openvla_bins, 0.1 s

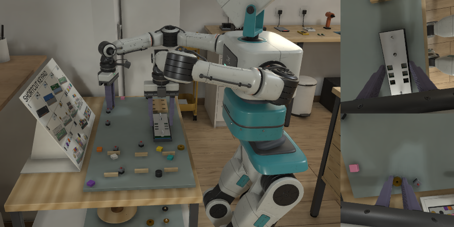R -268 -35 1562, -1 91 42, -18 41 -89, 23. L -35 33 1361, -1 91 42, 100 -2 7, 66. Base. Camera 653, 1 -91 -42

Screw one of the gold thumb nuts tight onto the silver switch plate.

128 127 128 128 128 128 36 128 126 127 128 128 128 131 128 128 128
